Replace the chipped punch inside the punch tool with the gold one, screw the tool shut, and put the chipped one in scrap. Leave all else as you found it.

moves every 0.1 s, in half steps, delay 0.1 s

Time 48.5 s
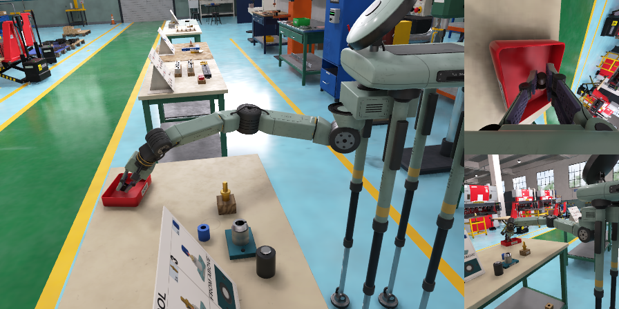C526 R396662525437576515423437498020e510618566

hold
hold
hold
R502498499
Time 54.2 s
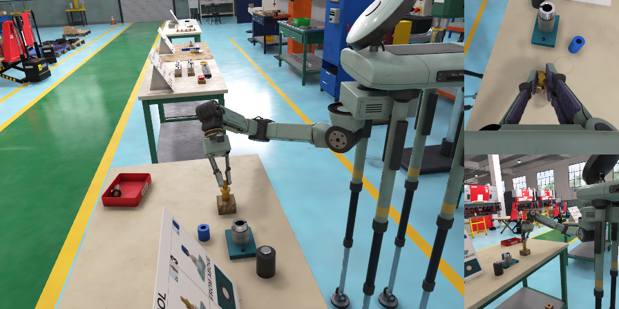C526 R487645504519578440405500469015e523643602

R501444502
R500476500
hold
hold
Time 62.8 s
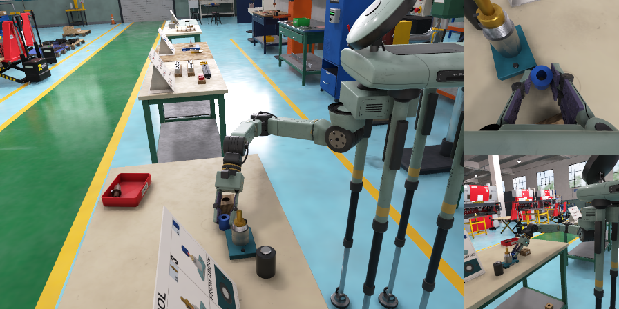C526 R487668479483571431403500524034e525639606

R500426500
R502412499
R502436499
R500474500
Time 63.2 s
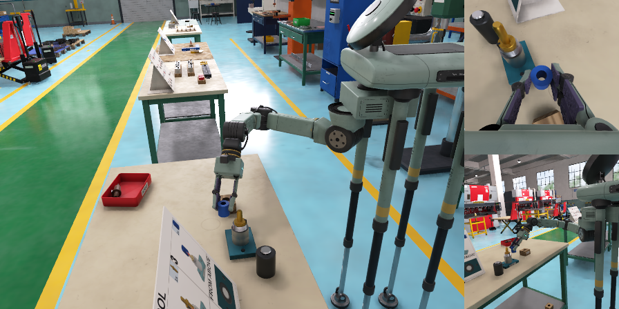C526 R487653479483571432403500524034e524631605

hold
hold
R501464497500502500500e495486494
R505428491502506499500
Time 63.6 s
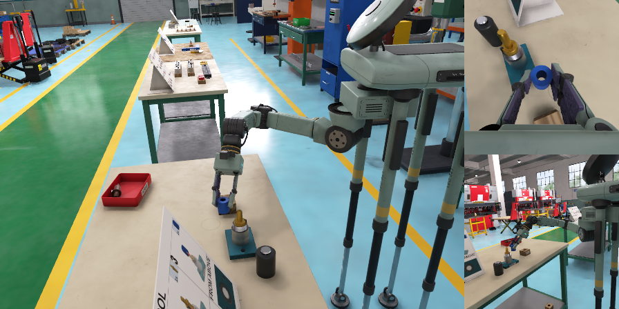C526 R487650479483571431403500524034e524630605

R517412470504522498500
R532426445505540497500
R546452423504556500500
R550480414501562502500e483390398
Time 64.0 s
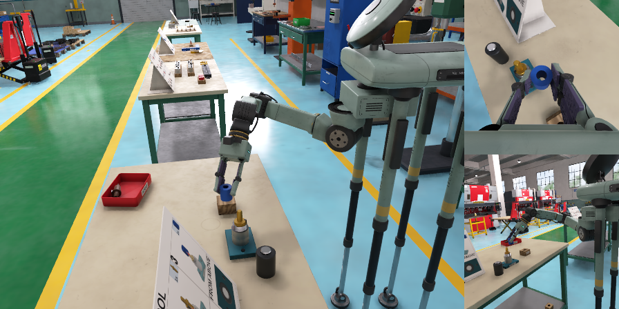C526 R492635470468573440412500547034e521609594

R543502427497554504500e474446397
R530510446495542503500e471490414
R516508473495524503500e481504449
hold
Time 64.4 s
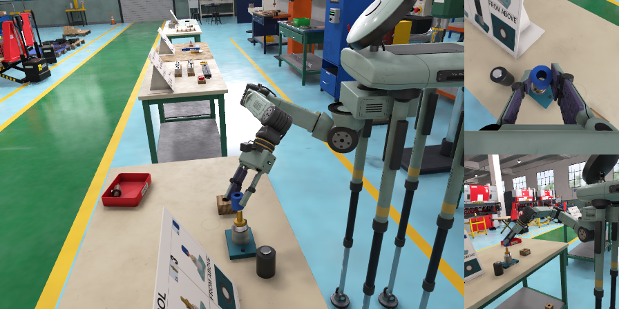C526 R499636458449571451430500572034e517602577

hold
R500500500
hold
R502508499
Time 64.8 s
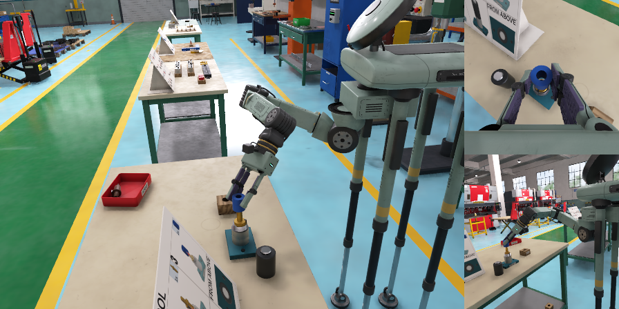C526 R499636458449571451431500572034e516602577

R500516500
R500526500
R500530500
R500532500
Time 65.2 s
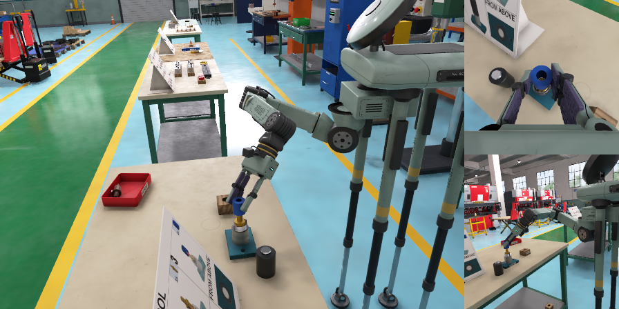C526 R499641458449571451431500572034e516604577

R500530500
R500526500
R502520499
hold
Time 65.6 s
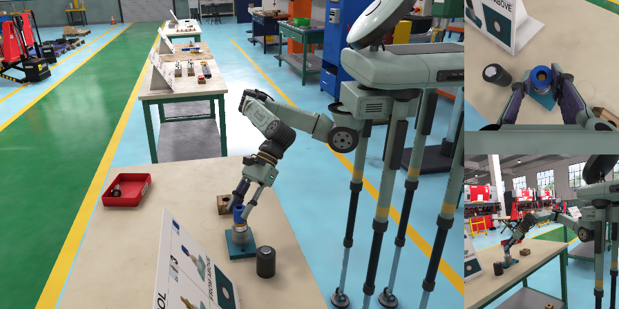C526 R499646458449571451431500572034e515606577

R500504500
hold
hold
R500502500500500500526
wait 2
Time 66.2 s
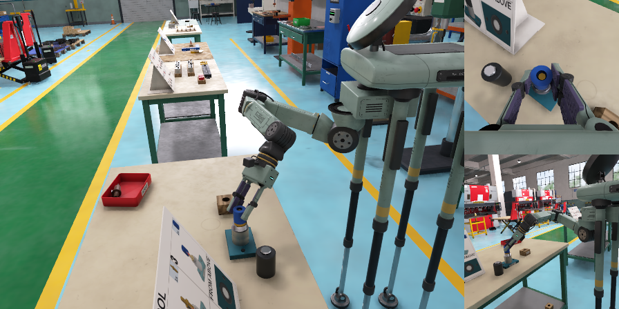C526 R500647458449571451431500572036e515607577

hold
hold
hold
R501492502
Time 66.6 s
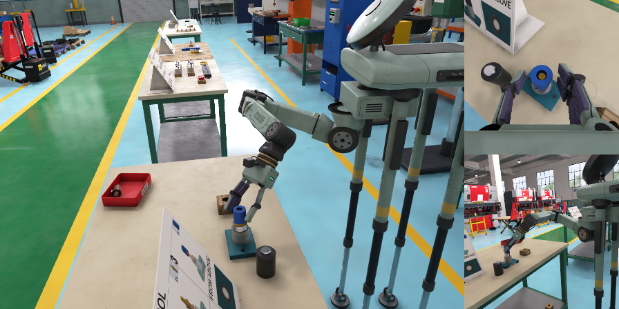C526 R500647458449571451431500572060e515607577

R504478505
R508462507
R511448510
R513444500513490500522e507470488
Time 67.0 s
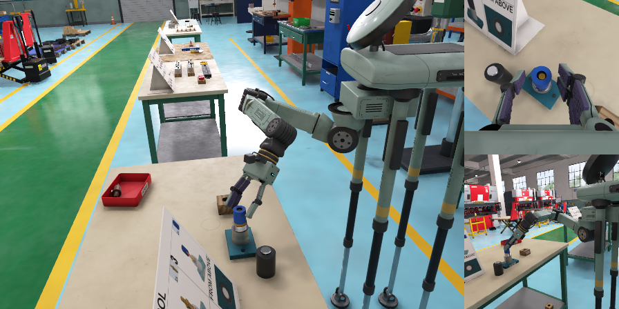C526 R501641459449571451430500572060e516604578

R519454471538466502500e491480438
R525474442562442500500e484480386
R532496423573422496500e493466359
R535506419574412492500
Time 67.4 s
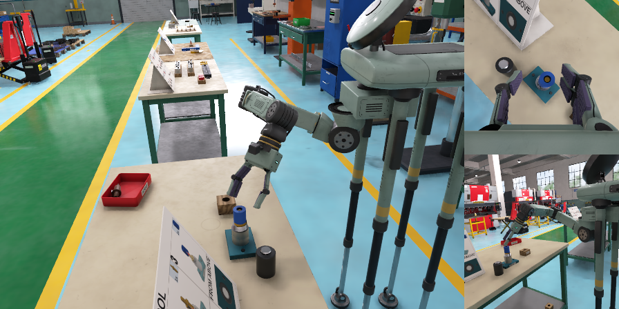C526 R505634452462584462413481546079e515598559

R536508421567406488500
R534522422559402481500
R530546424550406474500
R523568441535426477500
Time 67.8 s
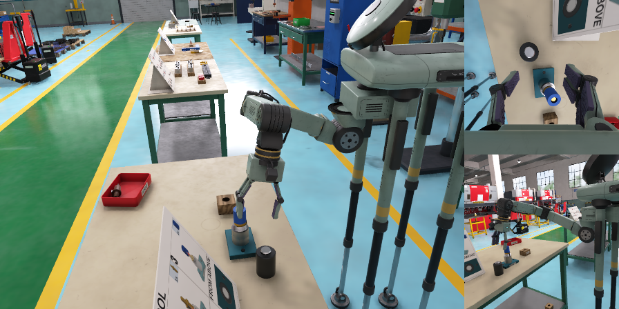C526 R512637436489599488404487474082e518600526

R515584466520456486500
R504572489507482497500
R499542498
hold
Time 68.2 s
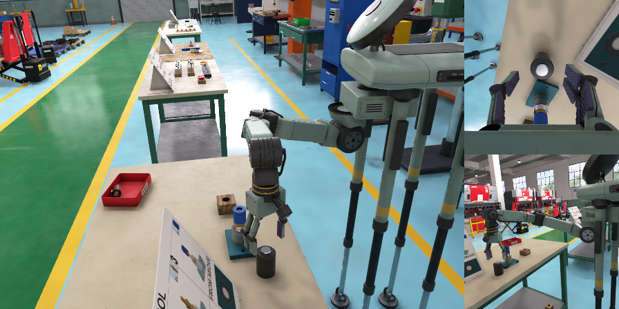C526 R515651429500600501415501447082e519608517

hold
hold
hold
R500528500500500500493
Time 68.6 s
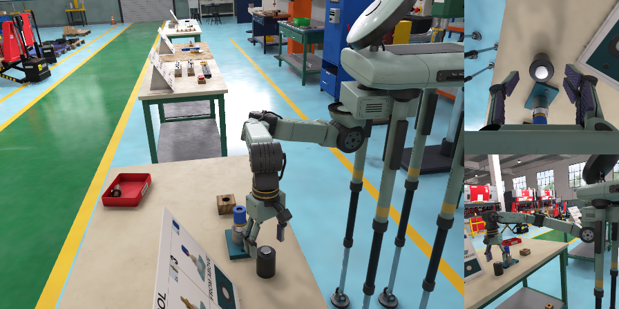C526 R515652429500600500415500447082e519607518

R500558500
R500574500
R500566500498500501460
R501542502498500501460
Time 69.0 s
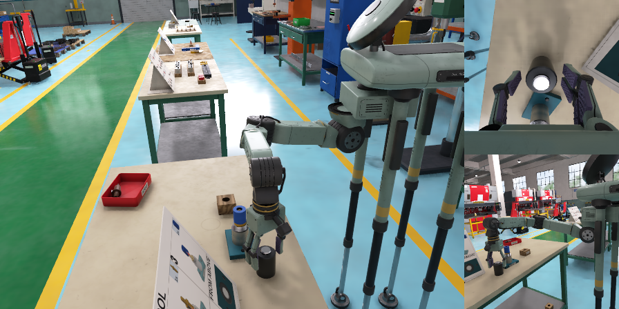C526 R515664429500600500415500447071e517613519

R501518502500500500460
R500502500500500500460
R502500499500500500460
R500500500500500500490
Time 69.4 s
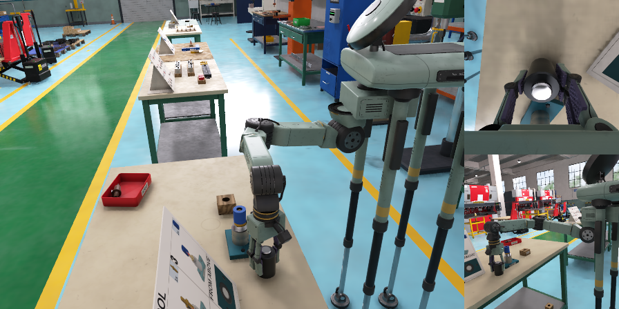C526 R515667429500600500415500447051e516614519

R500500500500500500490
R500500500500500500490
hold
hold
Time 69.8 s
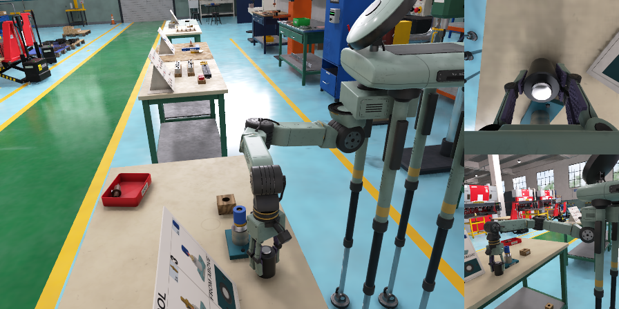C526 R515667429500600500415500447050e516614519

hold
R500480500
R500458500
R500422500
R500404500
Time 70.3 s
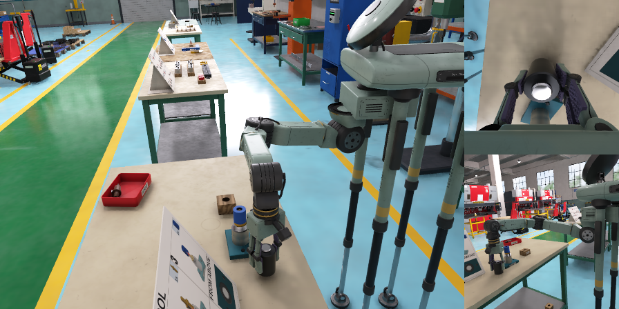C526 R515662429500600500415500447050e517611519

R502428499
R502472499
hold
hold
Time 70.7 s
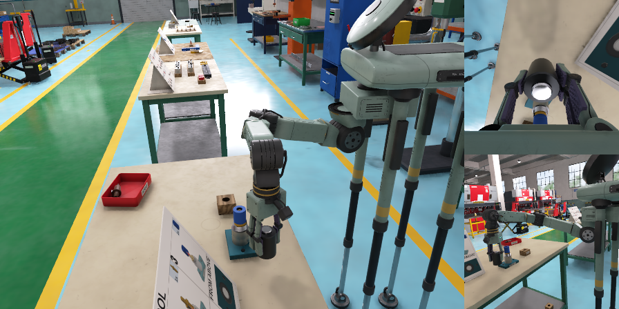C526 R515651429500600500415500447050e519607518

R497452504500494500500
R493410512500482500500
R482398533500448500500
R469426557500414500500
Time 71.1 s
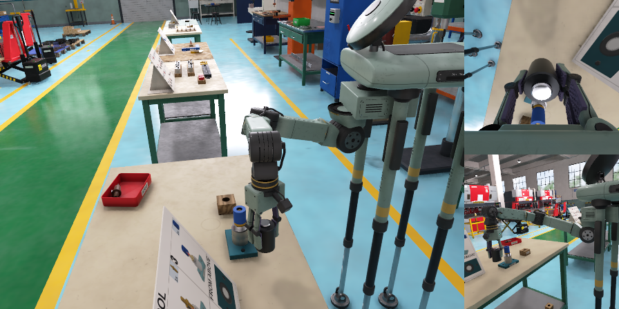C526 R514640431500600500420500440050e521601518

R458458571500392500500
R457482573500388500500
R459496572502386499500
R461498572502386499500e483504563
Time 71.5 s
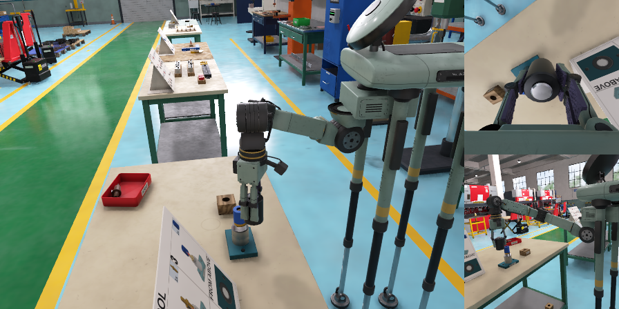C526 R506632444500600499482499402050e516602531

R463502566502396499500e487504561
R470502554500416500500e489506547
R483502530500450500500e492508526
Re498504510
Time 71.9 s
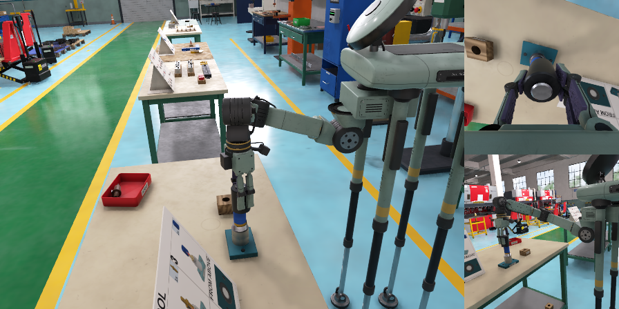C526 R499633457500600499548499412050e514603541

hold
hold
hold
hold
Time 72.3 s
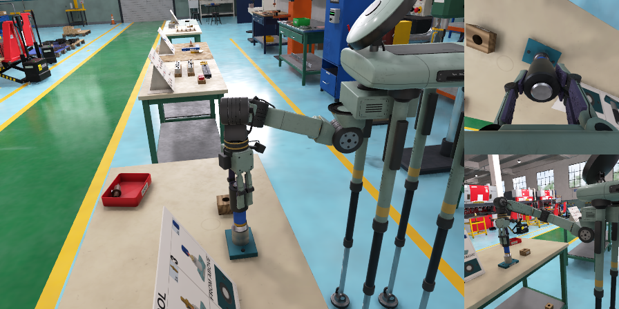C526 R499633457500600500550500414050e514603541

R500510500
R500526500
R500538500e497504512
R500540500e501494515
R500534500e500498513
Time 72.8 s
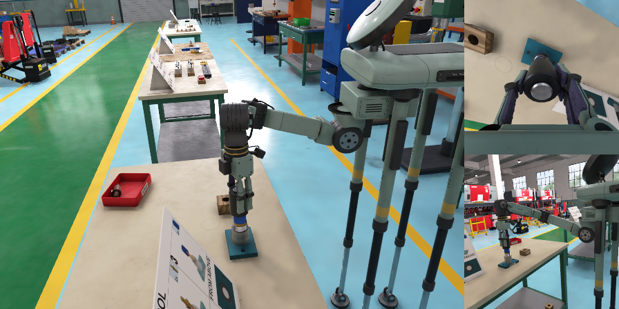C526 R499640457500600500550500413050e513604543

R500530500e497506508
R500524500
R501520502
R501516502
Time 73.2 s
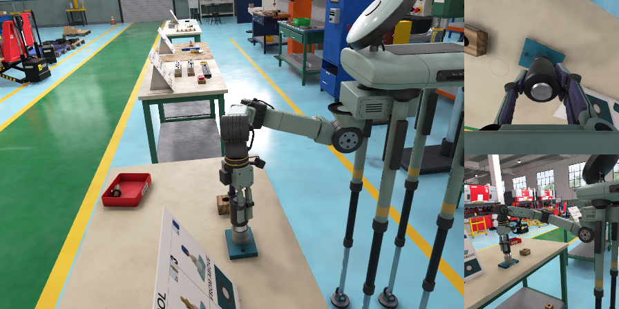C526 R499646457500600500550500413050e512606544

R500514500
R500508500
hold
hold
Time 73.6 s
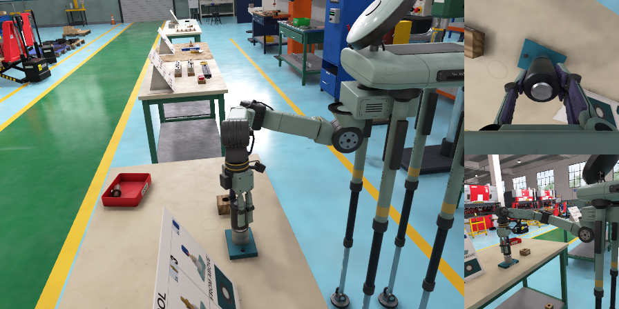C526 R499648457500600500550500414050e512607544

R500502500500542500500
R500502500500586500500
R500502500500616500500
R500502500500622500500
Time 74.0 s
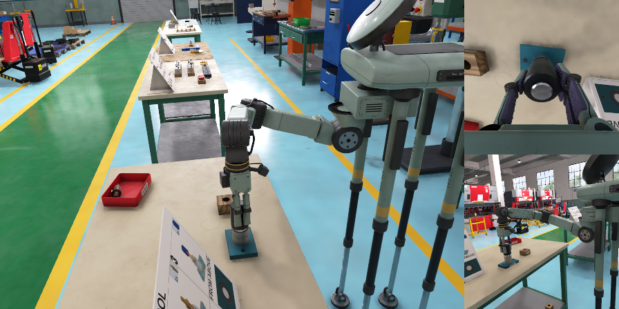C526 R499648457500600500504500400050e513605545

R500502500500626500500
R500502500500624500500
R500502500500626500500
R500502500500628500500
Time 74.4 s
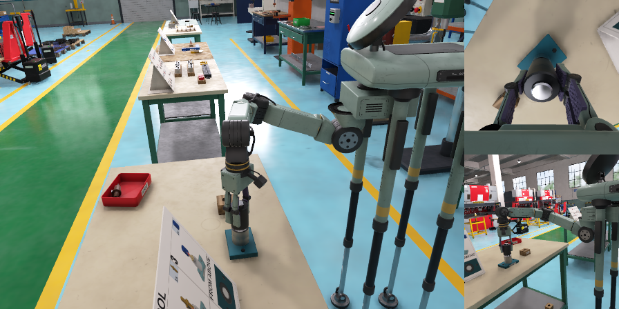C526 R499648457500600500424500435050e514600545

R500502500502626499500e503494496
R500502500500626500500
R500502500500628500500e500502500
R500502500499626498500e497506499
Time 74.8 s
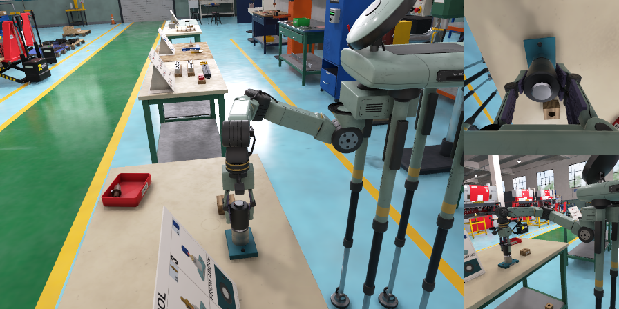C526 R499649457499600500402500519050e515598545

R500502500499626498500
R500502500500628500500e497506499
R500502500500628500500
R500502500499626498500e496510500
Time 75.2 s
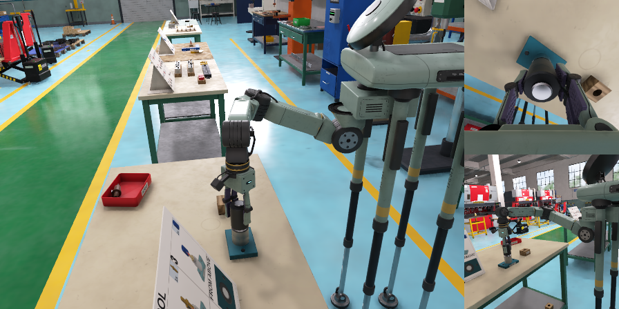C526 R499649457500600500454500589050e515598545

R500502500500626500500e498506501
R500502500500628500500
R500502500500626500500e498504501
R500502500500626500500
